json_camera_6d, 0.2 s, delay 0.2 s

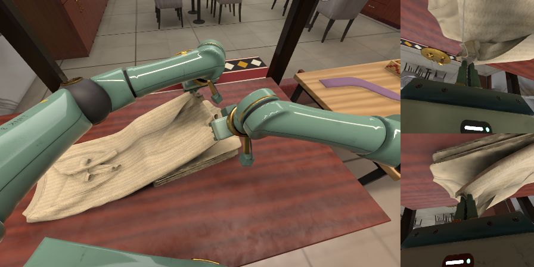R 61 -14 502, -23 9 97, -91 32 -25, 3. L -27 -161 616, -24 9 97, -91 32 -25, 4. Base. Head 8 52. Camera 556, 0 -62 -79
{"right": {"position": [0.061, -0.014, 0.502], "rotation": [0.333, 0.943, -0.008, -0.913, 0.320, -0.252], "gripper": 0.003}, "left": {"position": [-0.027, -0.161, 0.616], "rotation": [0.336, 0.942, -0.008, -0.911, 0.323, -0.255], "gripper": 0.004}, "base": [0.000, 0.000, 0.000], "head": [0.139, 0.907]}

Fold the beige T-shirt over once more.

{"right": {"position": [0.081, -0.004, 0.539], "rotation": [0.333, 0.943, -0.007, -0.913, 0.321, -0.252], "gripper": 0.000}, "left": {"position": [-0.008, -0.151, 0.653], "rotation": [0.337, 0.942, -0.005, -0.912, 0.325, -0.251], "gripper": 0.002}, "base": [0.000, 0.000, 0.000], "head": [0.136, 0.907]}
